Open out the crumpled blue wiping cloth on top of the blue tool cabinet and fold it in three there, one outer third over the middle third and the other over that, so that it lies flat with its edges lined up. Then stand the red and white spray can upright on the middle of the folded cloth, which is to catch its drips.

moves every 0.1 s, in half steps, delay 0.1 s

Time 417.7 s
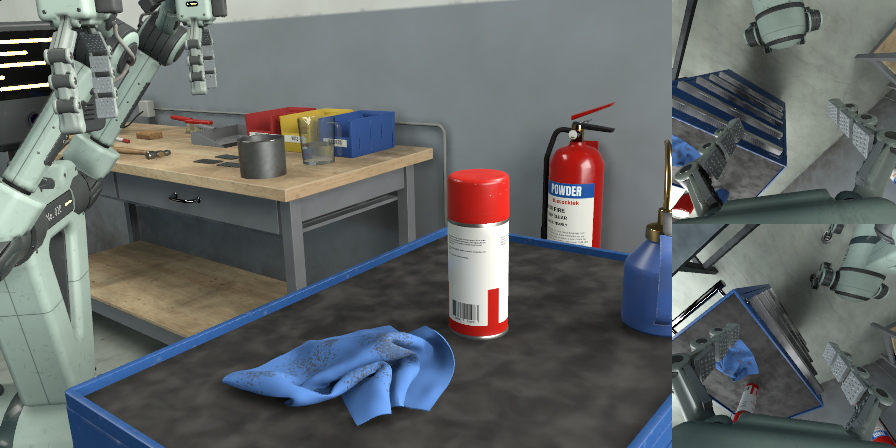C515 R429520440499600500497500600116e412499514 L444520538499600500497500600116e413499607

hold
R507502496498490501500
R521506490494476502500
R529510485491468502500
R531510484491464502500
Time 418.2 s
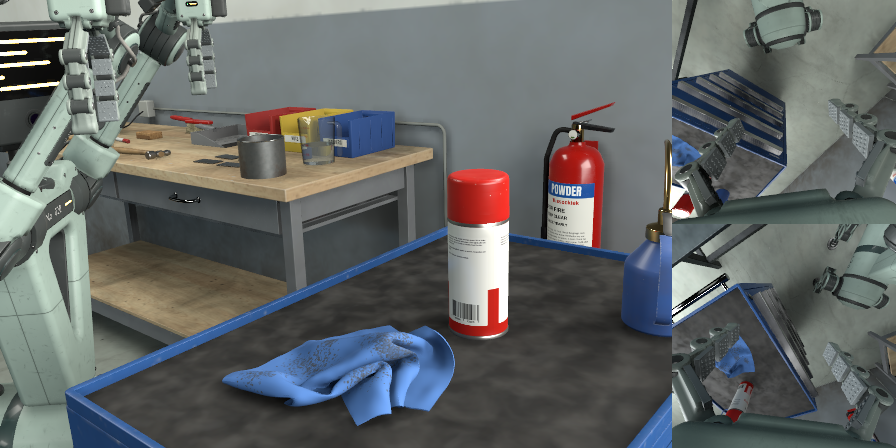C515 R432521439498600497485502599116e413499513 L444520538499600500497500600116e413499607

R529510485493464504500
R529510485493466504500e499498498
R529510485491466502500
R528508486493466501500
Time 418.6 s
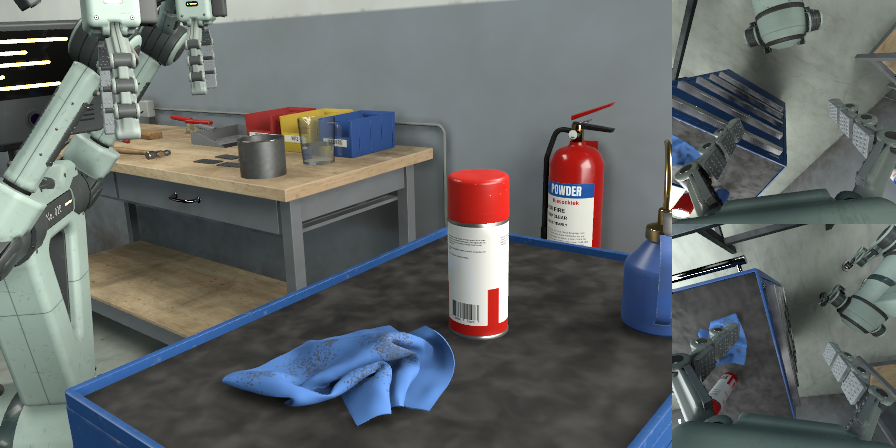C515 R439524435497599490456508589116e413499513 L444520538499600500496500600116e413499607

R529508485491464502500
R530510482491464502500
R529510485491466502500
R528510486491466502500
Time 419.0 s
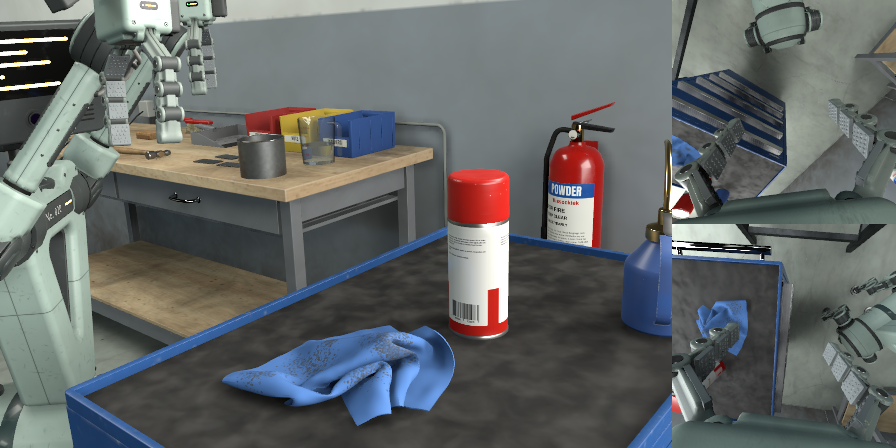C515 R446526431499599484433511573116e414500512 L444520538499600500496500600116e413499607

R528510486491466502500e494496500
R529510485491466502500
R531508484493464501500
R531510484493464501500
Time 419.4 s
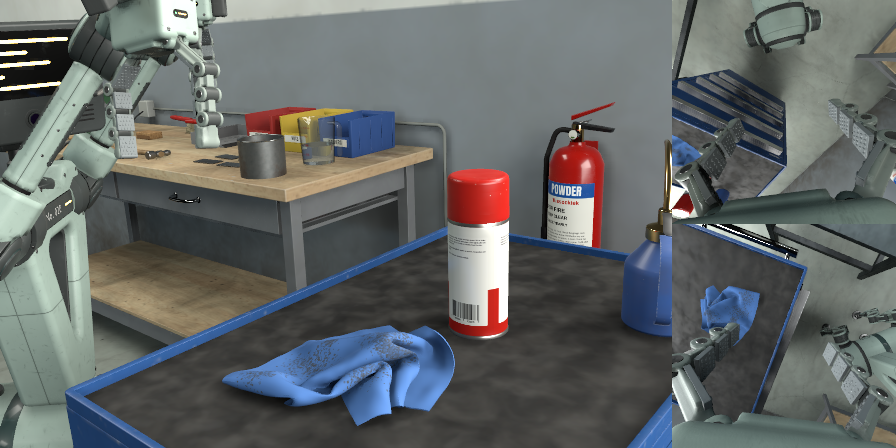C515 R453528428502598478415513551116e414499511 L444520538499600500497500600116e413499607

R529510485491466502500
R529510485491466502500
R529508485491466502500
R529510485491466502500
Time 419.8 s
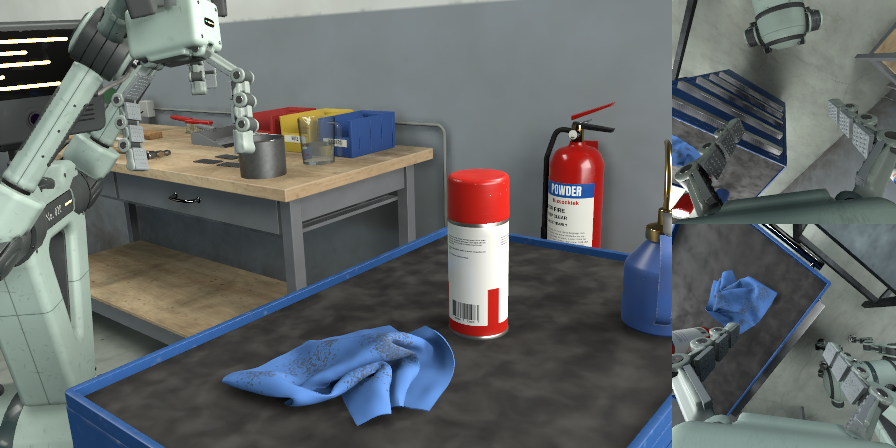C515 R459530424507596473404514526116e414499510 L444520538499600500496500600116e413499607

R531510486491464502500e493494492
R528510486491464502500
R528508486491466502500
R531510486493466501500
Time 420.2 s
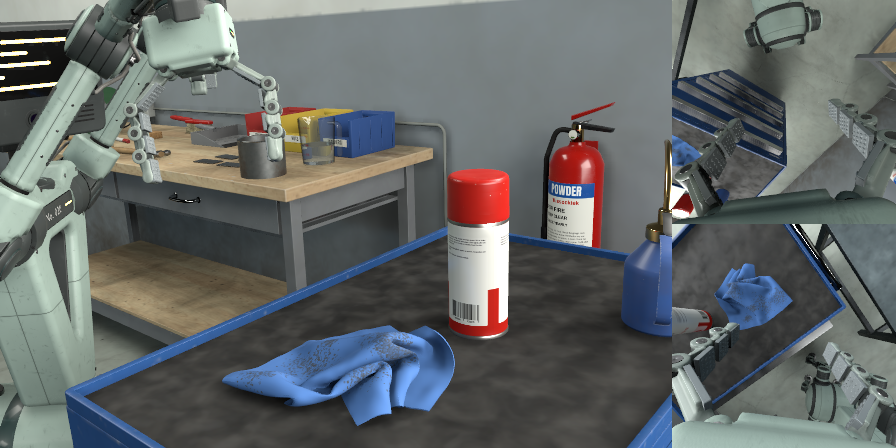C515 R465532421511595470401512501116e414499509 L444520538499600500496500600116e413499607

R532510485493466501500
R531508484491466502500
R529508485491464502500
R529510485491464502500
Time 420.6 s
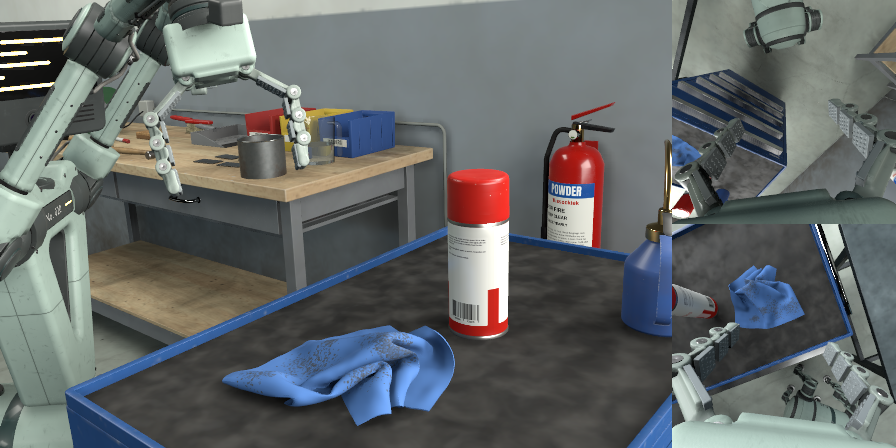C515 R473534418519593468405509471116e414498505 L444520538499600500497500600116e413499607

R529510485491466502500e494492478
R529510485491466502500
R529508485493466501500
R531508486494466502500
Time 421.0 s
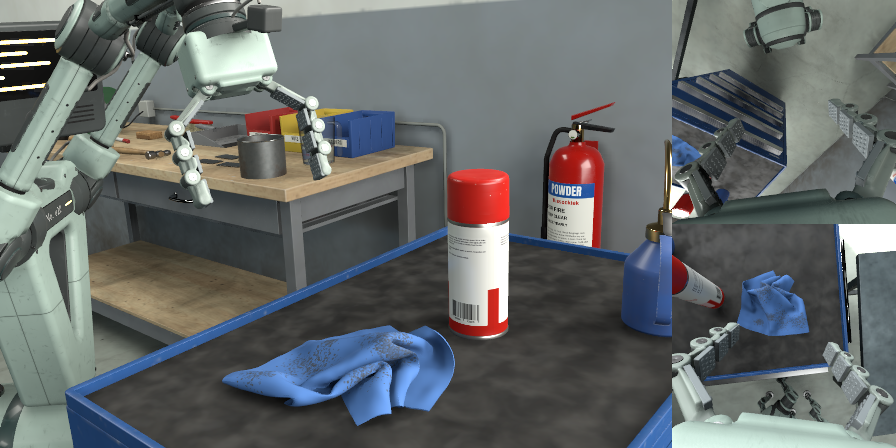C515 R480536414525592469416505446116e413497500 L444520538499600500497500600116e413499607

R529510485493466504500
R529510485491464502500
R521508490493474501500
R509502495
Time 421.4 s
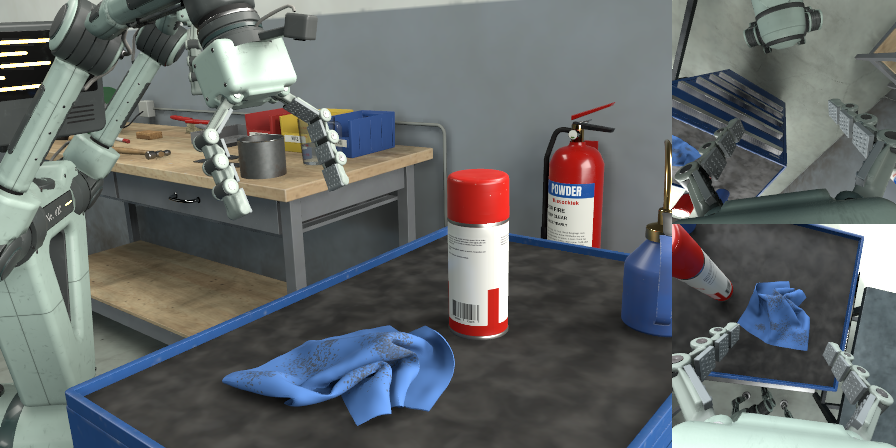C515 R486539411530591471432499427116e413496494 L444520538499600500496500600116e413499607

hold
R500500500502500499500
hold
R500500500500500500460
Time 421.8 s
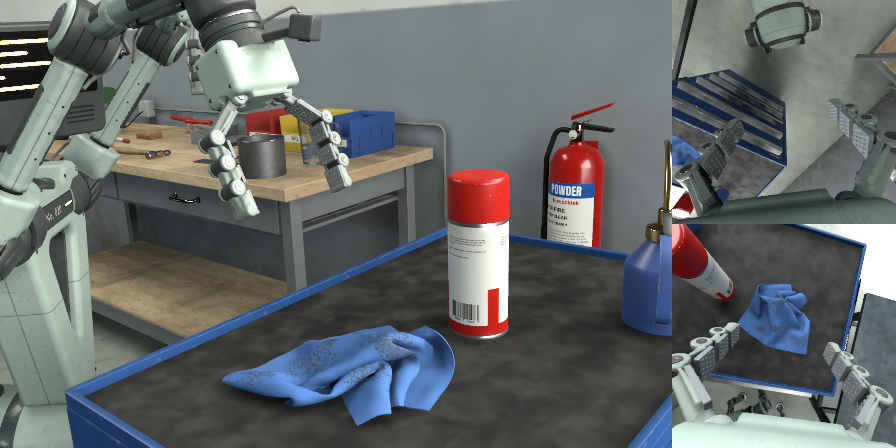C515 R486539411531591471432500427116e413496494 L444520538499600500496500600116e413499607

R508512509503508503460
R521532518508520506460
R528548523514526509460
R530550525515528511460
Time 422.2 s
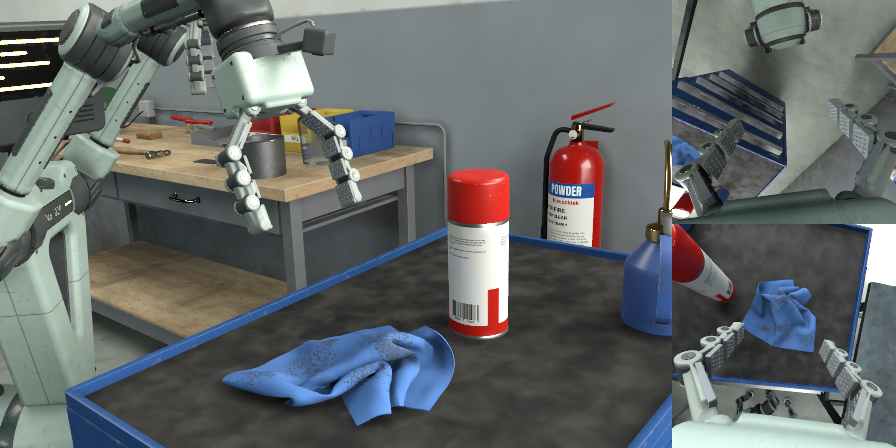C515 R490545415524593473424501436094e419501494 L444520538499600500497500600116e413499607

R528548523514528509460
R527548524514528509461
R527550524515528508500
R528550523515526508500
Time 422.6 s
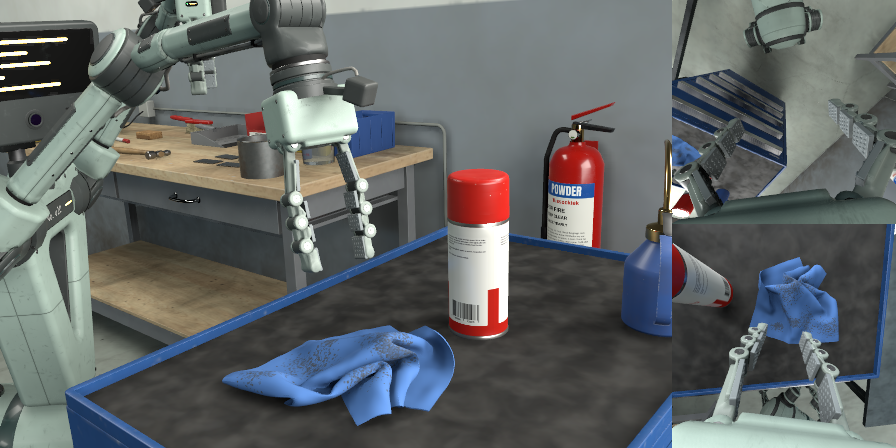C515 R496556420511597479411500454041e429510491 L444520538499600500496500600116e413499607

R526550520511518506500e525528480
R520552514505508503500
R516550510
R516552510
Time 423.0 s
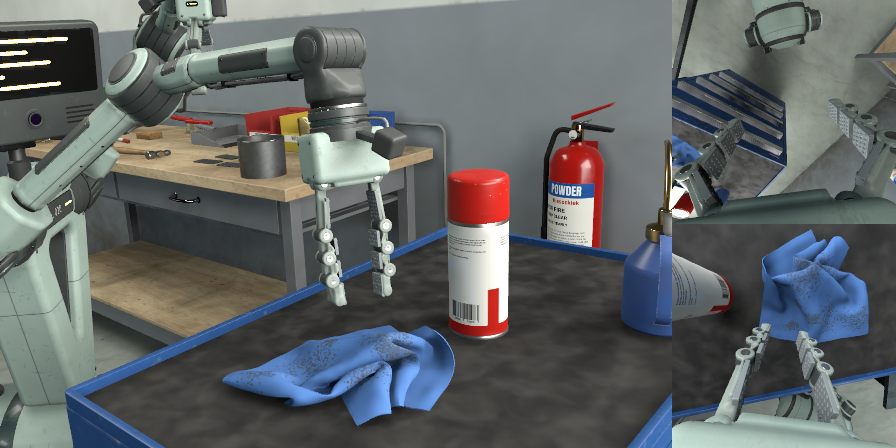C515 R501567423506598484408499462041e433515489 L444520538499600500496500600116e413499607

R511538506
R504516502
hold
hold
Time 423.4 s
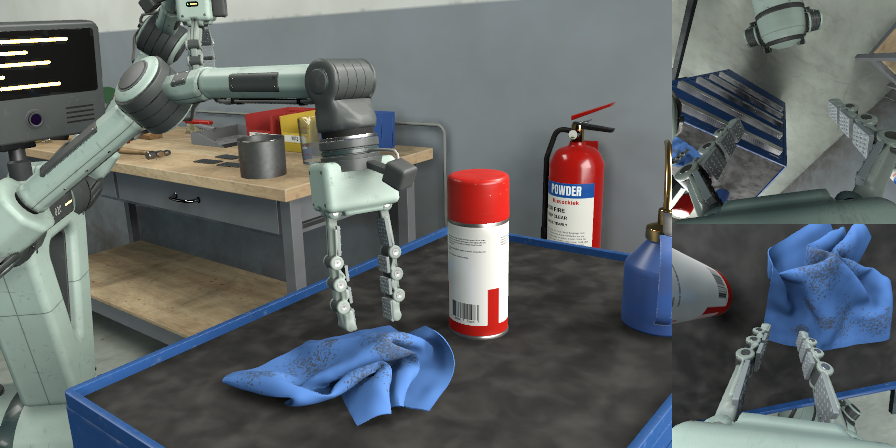C515 R502572424506598484408499462041e435517491 L444520538499600500496500600116e413499607

R500502500
R500508500
R501512502
R501516502
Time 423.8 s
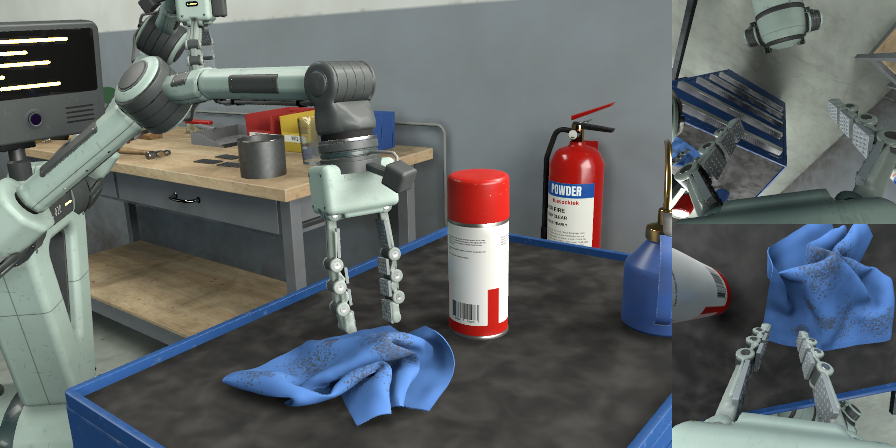C515 R502574424506598484408499462041e435517491 L444520538499600500496500600116e413499607

R501516502
R500510500
hold
R500500500
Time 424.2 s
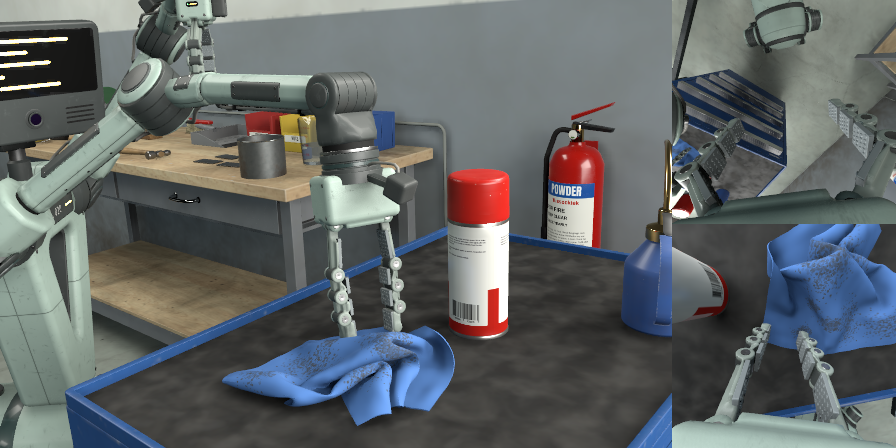C515 R502576424506598484408500462041e435518492 L444520538499600500496500600116e413499607

hold
hold
R500504500
R500506500
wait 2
R500506500500500500490
R500506500500500500490
R500506500500500500490
hold
R502506499500500500490
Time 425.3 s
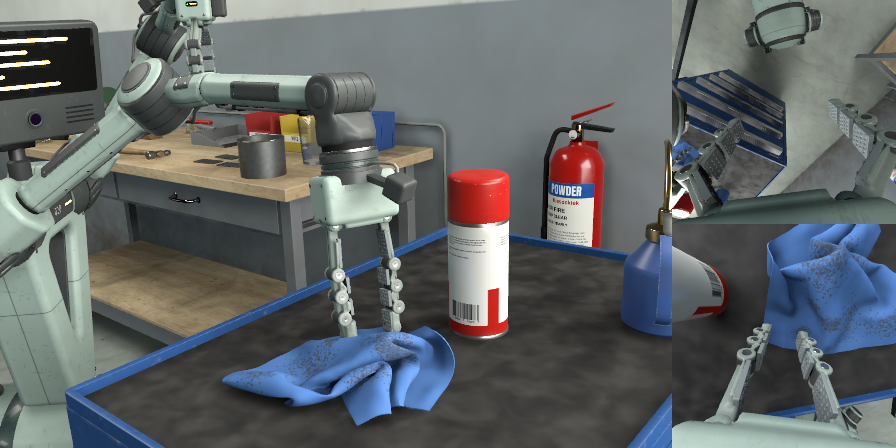C515 R502576424506598483408499462035e435518492 L444520538499600500496500600116e413499607

R503506500500500500492
hold
hold
hold
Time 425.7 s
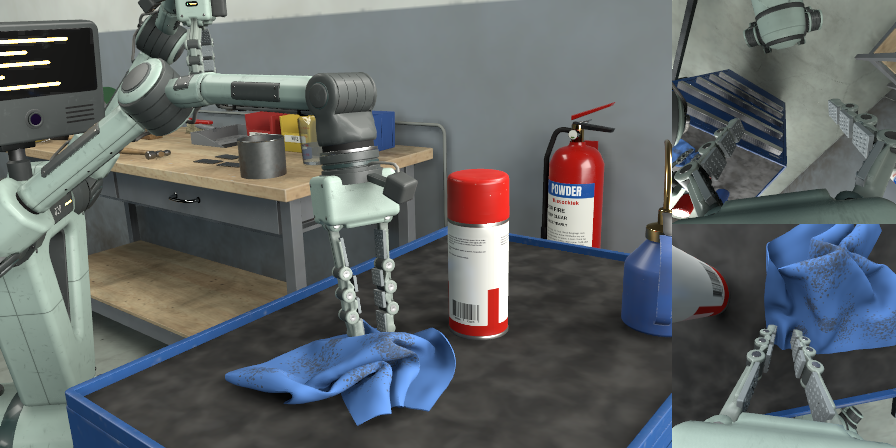C515 R502576424507598483408499462024e435518492 L444520538499600500496500600116e413499607

hold
R500506500500500500490
hold
R502506499
R502506499500500500497
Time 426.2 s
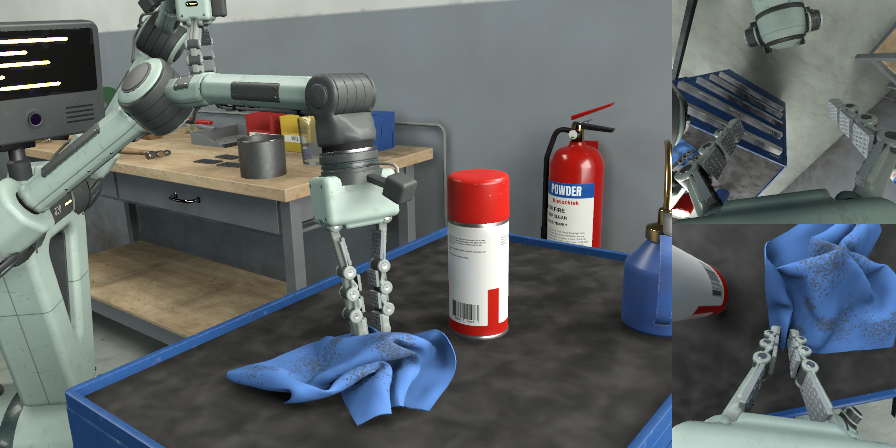C515 R502576425507598483408499461014e435518492 L444520538499600500496500600116e413499607

hold
hold
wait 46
R500506500501502502495
R500508500501502502495
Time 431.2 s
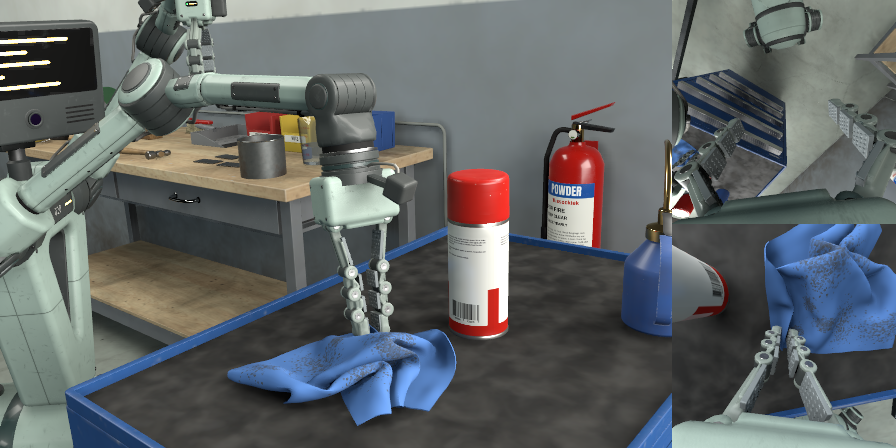C515 R502576425506598483408499462011e435518492 L444520538499600500496500600116e413499607

R499508498500500500495
R499506498500500500495
R502506499
hold
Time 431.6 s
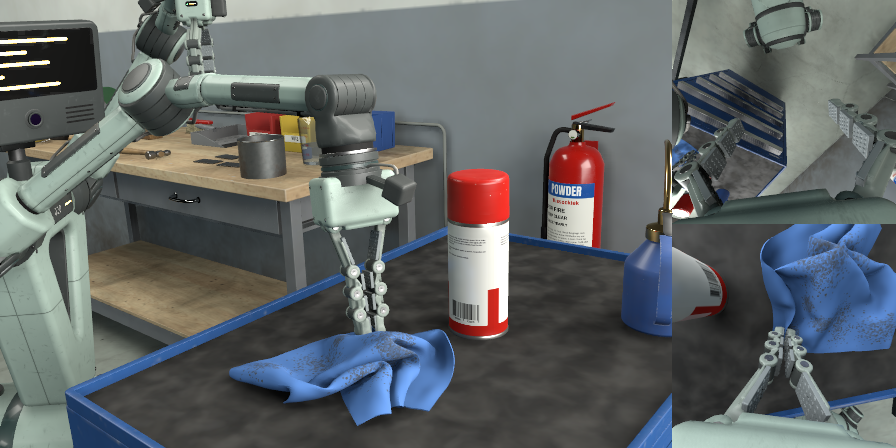C515 R502576424506598483407499462002e435518492 L444520538499600500496500600116e413499607

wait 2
R498496504
R495486507
R492478507
R488476508500498500500
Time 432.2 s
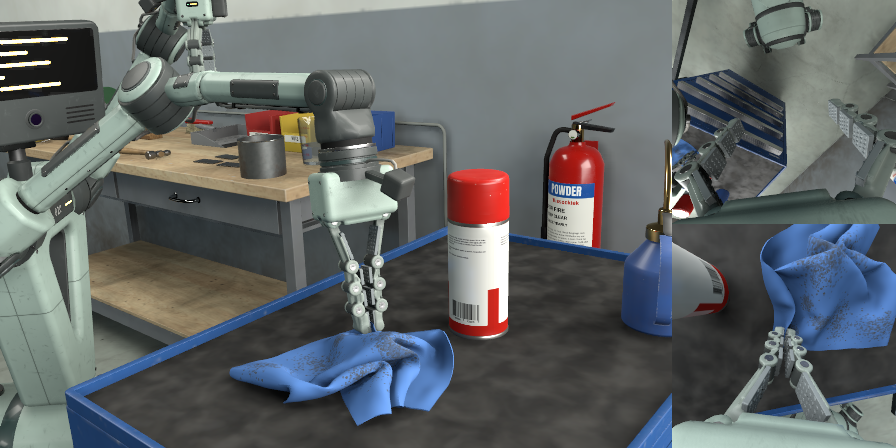C515 R501574426506598483407499462002e434517493 L444520538499600500496500600116e413499607

R484486512500494500500
R481496514500490500500
R478500517500488500500e480476520
R476500515500488500500
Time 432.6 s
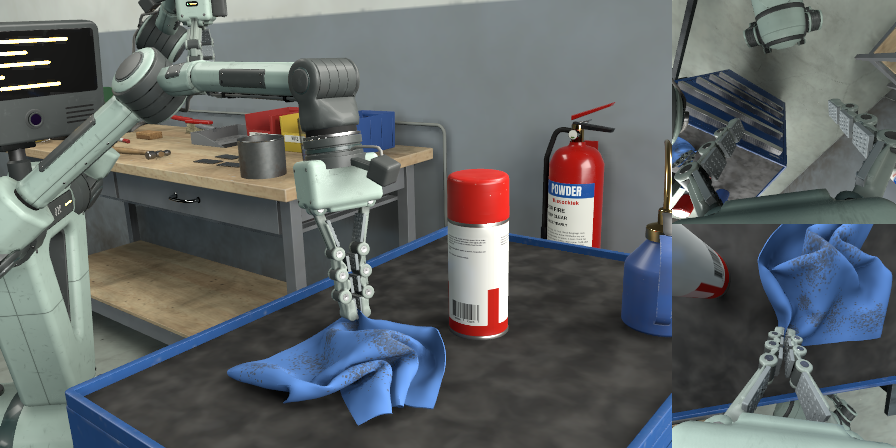C515 R497572428508598484410500456002e431513498 L444520538499600500496500600116e413499607

R476500515500486500500
R476500515501486502500
R476500515501488502500
R476500515500488500500
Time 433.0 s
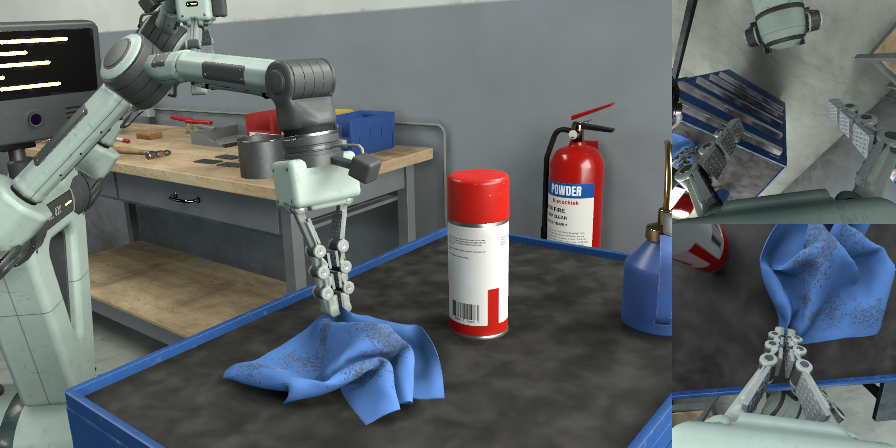C515 R492572432509598485415500447002e427509502 L444520538499600500496500600116e413499607

R476500515500488500500
R476500515498488501500
R478500514498486501500
R478500514501488502500
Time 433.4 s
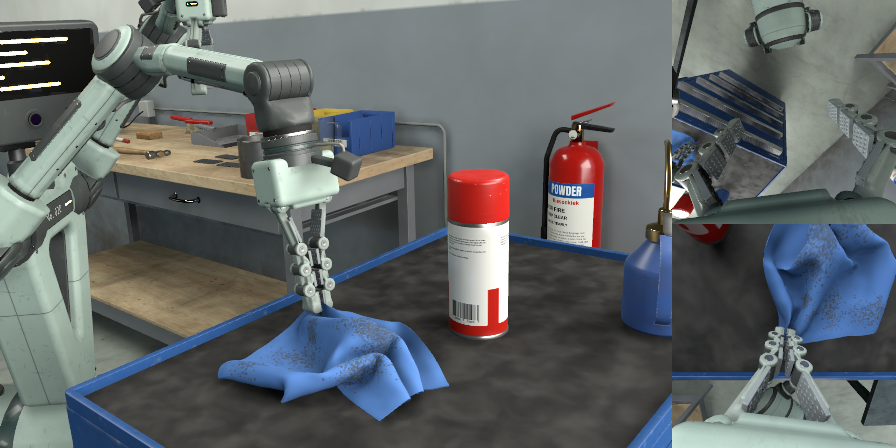C515 R487572435511598485421499439002e422505507 L444520538499600500497500600116e413499607

R482506510501494502500
R490514506
R491518505
R491516502
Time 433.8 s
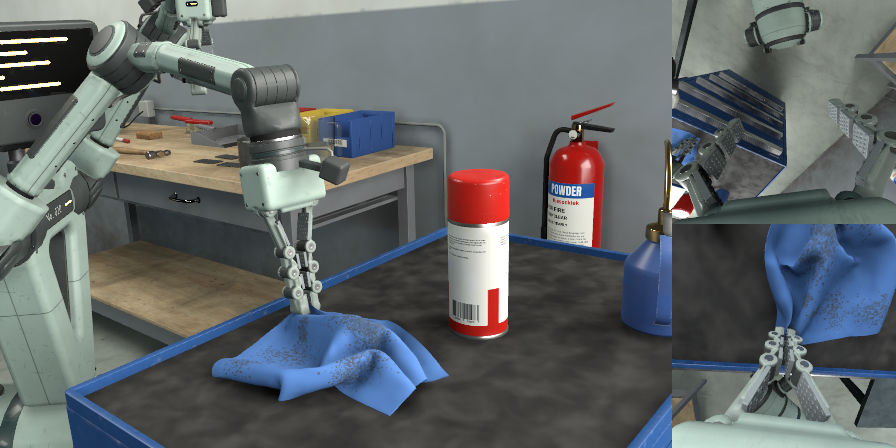C515 R484575437510598486423499437002e421505509 L444520538499600500496500600116e413499607

R496508501
hold
hold
hold
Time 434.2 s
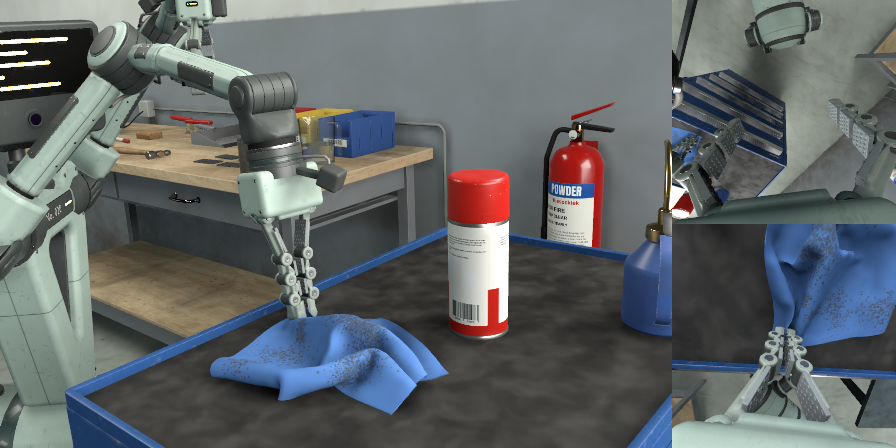C515 R483576437510598486422499437002e421505510 L444520538499600500496500600116e413499607

hold
R500504500
R500506500
hold
hold
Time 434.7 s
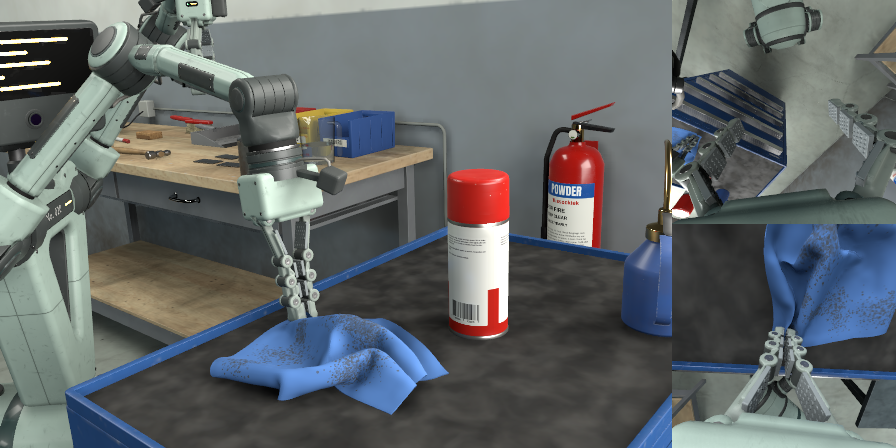C515 R483576437510598486422499437002e421505510 L444520538499600500496500600116e413499607

R500502500500500500539
hold
R500500500
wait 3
R500504500
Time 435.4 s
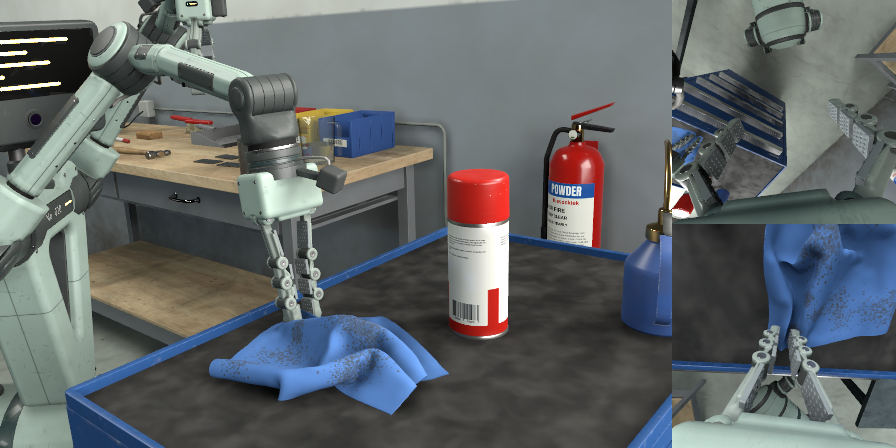C515 R483576437511598486422499437028e421505510 L444520538499600500496500600116e413499607

hold
hold
hold
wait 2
R500488500
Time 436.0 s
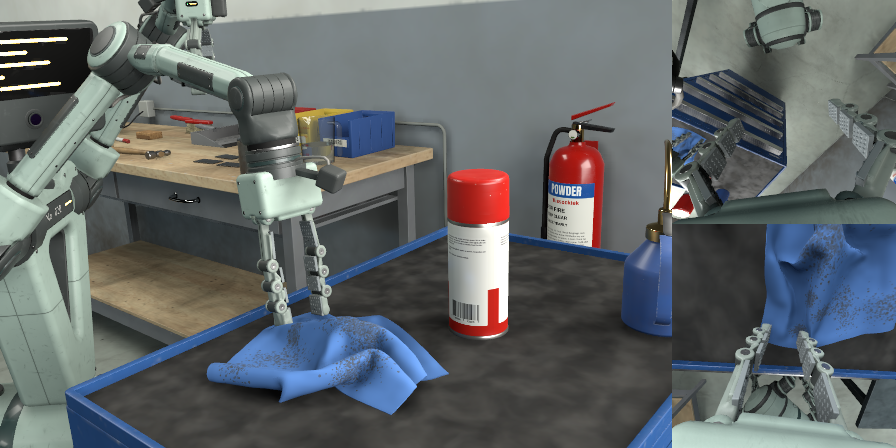C515 R483576437511598486422499437041e421505510 L444520538499600500496500600116e413499607

R500474500
R502466499
R500464497499498498500
R506460479496496495500
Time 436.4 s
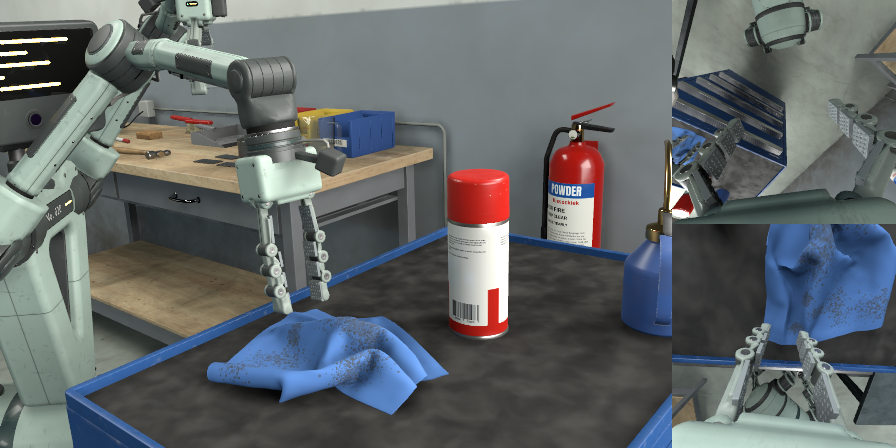C515 R483569437511598485423499436041e420504510 L444520538499600500496500600116e413499607

R514456461493494492500e492486473
R516458451492494491500
R515456450489492491500
R515454450488492489500
